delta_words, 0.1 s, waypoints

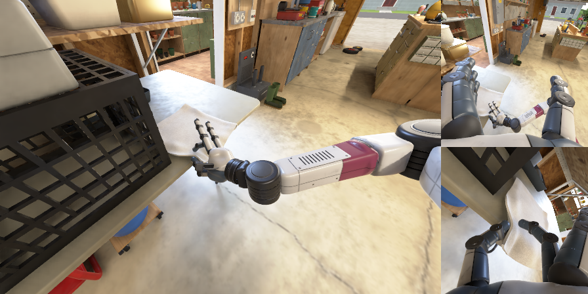R -78 352 310, -73 31 61, 17 -78 60, 15, tips 0 -18 145, 23 103 129, 0 14 146, -23 102 130. L 33 -234 136, 30 21 93, 95 0 -31, 126, tips 0 76 145, 23 -74 147, 0 -74 147, -23 -74 147. Head -7 46. Camera 1126, 0 72 70, 100 0 0

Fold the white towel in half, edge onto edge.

R left 2 down 4 near 3 tipaway 0 close 10t500505500i500500500m500494500r500501499 L down 1 tipaway 0i500500500m500500500r500500500 E500500
